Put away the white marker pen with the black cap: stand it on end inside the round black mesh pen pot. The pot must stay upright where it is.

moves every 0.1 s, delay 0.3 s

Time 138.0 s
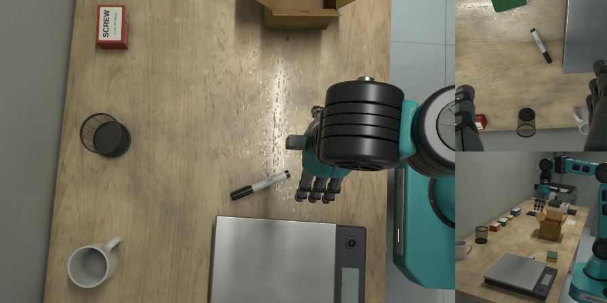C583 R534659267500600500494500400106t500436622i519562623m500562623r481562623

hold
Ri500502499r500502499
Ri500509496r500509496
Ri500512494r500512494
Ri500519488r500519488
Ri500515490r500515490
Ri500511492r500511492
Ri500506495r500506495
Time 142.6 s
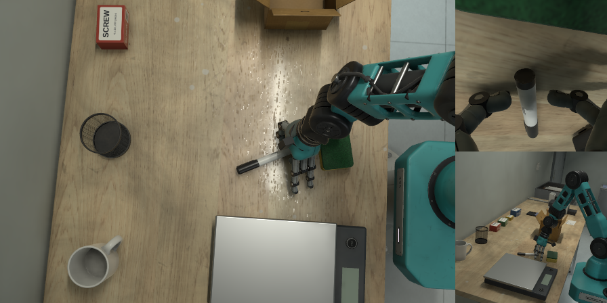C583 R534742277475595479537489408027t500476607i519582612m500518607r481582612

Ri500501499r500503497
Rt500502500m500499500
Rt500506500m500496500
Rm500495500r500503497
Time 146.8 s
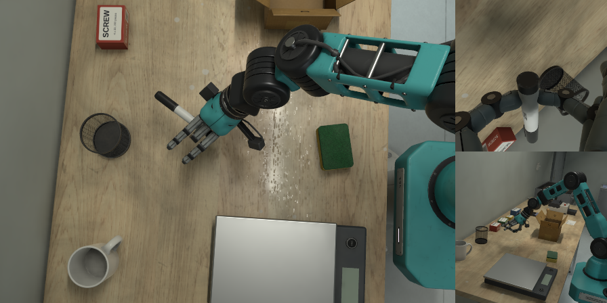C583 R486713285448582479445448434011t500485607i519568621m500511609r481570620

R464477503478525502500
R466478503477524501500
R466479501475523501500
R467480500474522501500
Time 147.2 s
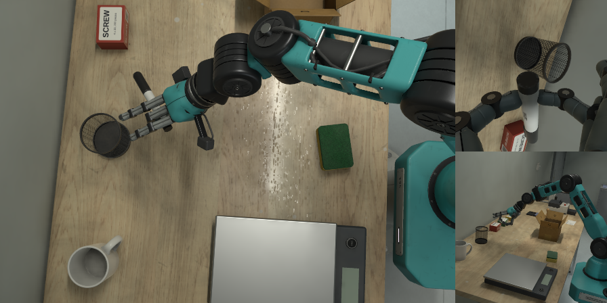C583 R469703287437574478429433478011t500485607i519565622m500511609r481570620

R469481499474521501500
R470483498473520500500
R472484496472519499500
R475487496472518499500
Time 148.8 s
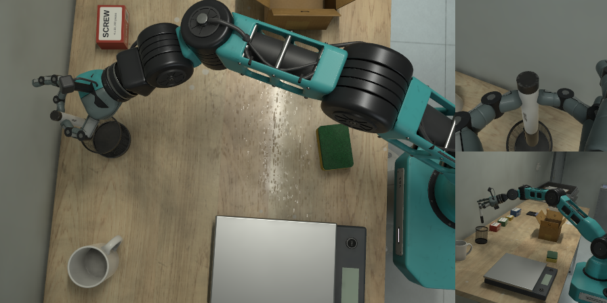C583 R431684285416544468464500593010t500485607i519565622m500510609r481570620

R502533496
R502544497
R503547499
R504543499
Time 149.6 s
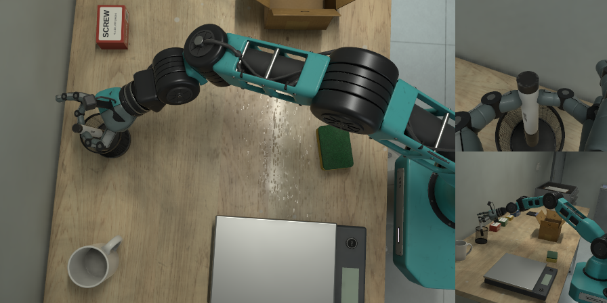C583 R433708283416544468464500593010t500485607i519565622m500510609r481570620

R500505500
hold
hold
Rt500509496m500484489r500503498
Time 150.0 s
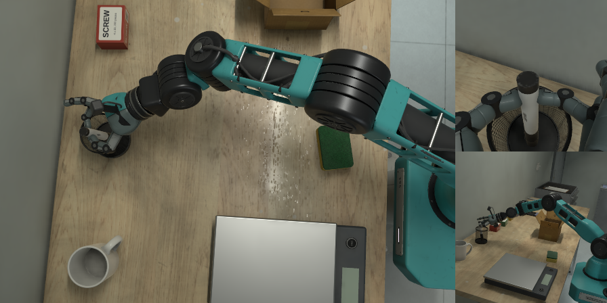C583 R433714283416544468464500593010t500485607i519565622m500510609r481571620

Rt500503499m500494497r500501500
Rt500499500m500500501
Rm500501500
Rt500499499
Rt500499499m500500499r500499501
Rt500497500i500504498m500504499r500502499
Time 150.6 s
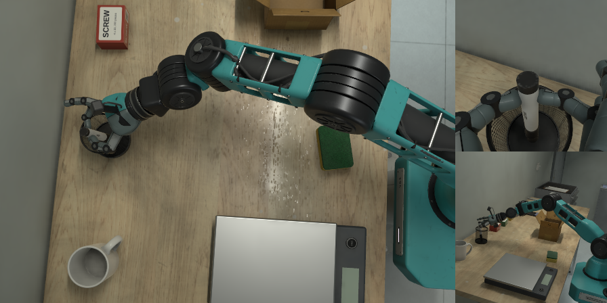C583 R433714283416544468464500593011t500484608i519565622m500511609r481571620

Rt500493500i500510495m500509499r500507495
Rt500491500i500512494m500511499r500506496
Rt500495501i500511493m500507500r500510493
Rt500498500i500511492m500503500r500508494
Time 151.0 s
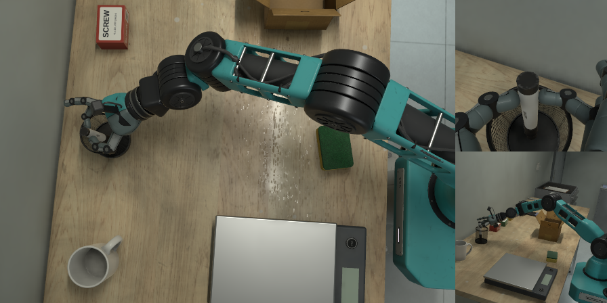C583 R433714283416544468464500593016t500482607i519565622m500513609r481571620

Ri500509493r500505496
Rr500507494
R502497501t500497500i500504497m500504500r500507494
R505493502t500499500m500502500
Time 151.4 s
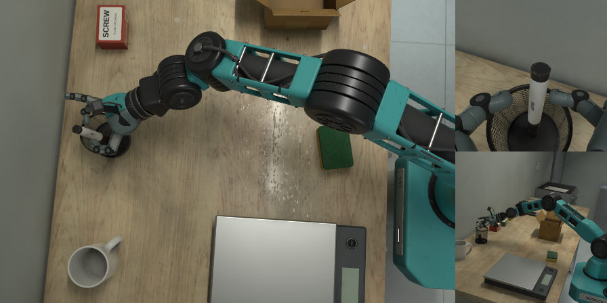C583 R433714283416544468464500593031t500476608i519579614m500522609r481579615

R511485505t500495500m500505500r500503497
R518477508t500493501m500507500r500503497
R526469511t500490505m500510505r500503497
R531465511t500492504r500502498
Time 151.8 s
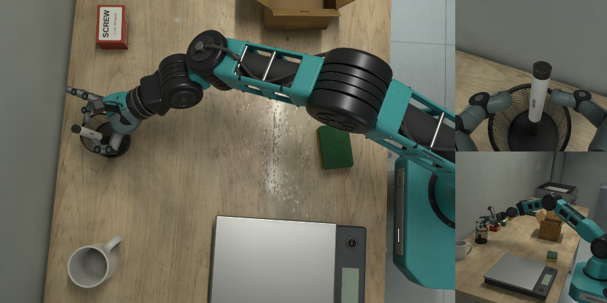C583 R434713283416544468464500593034t500475607i519586609m500524609r481584611

R530465511
R524472510
R514484506r500502498
Rr500502498
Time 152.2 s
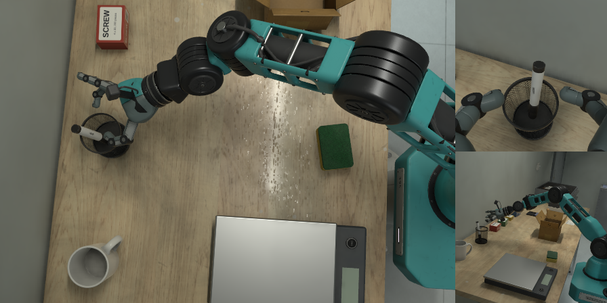C583 R445701287416544468464500593051t500467610i519586609m500533613r481583611

Rt500499501r500504496
hold
hold
R500500500
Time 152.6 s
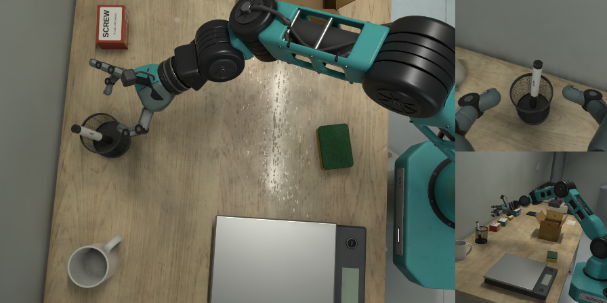C583 R451693290416544468464500593055t500465612i519586609m500535614r481581613

hold
hold
hold
hold
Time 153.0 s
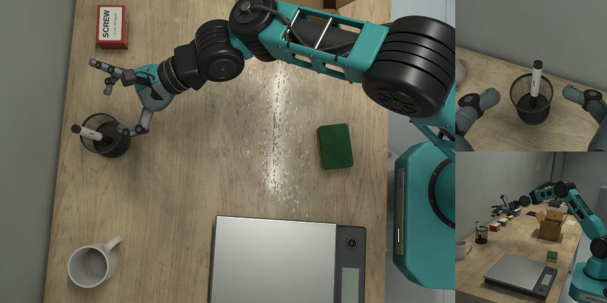C583 R451693290416544468464500593056t500464613i519586609m500535614r481582612

hold
hold
hold
hold
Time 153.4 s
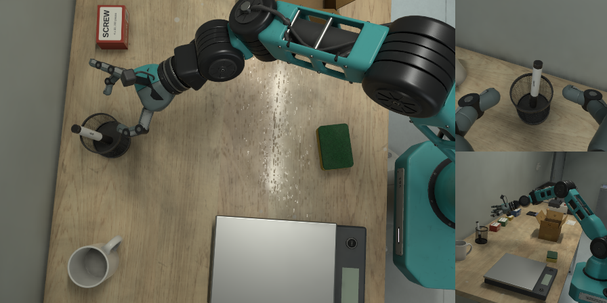C583 R451693290416544468464500593056t500464613i519586609m500535614r481582612

done
